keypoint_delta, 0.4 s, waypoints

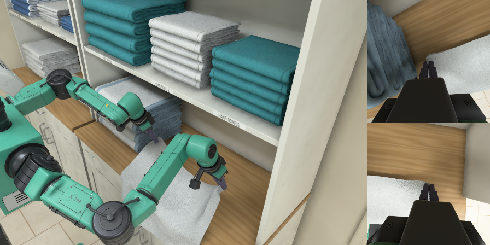R 131 697 683, 34 90 27, 69 -4 -72, 4. L -115 697 939, 31 90 30, 46 14 -88, 3. Camera 810, 0 55 84, 100 0 0

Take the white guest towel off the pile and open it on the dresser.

R552548564549474513541471518 L548558547543458547545456538
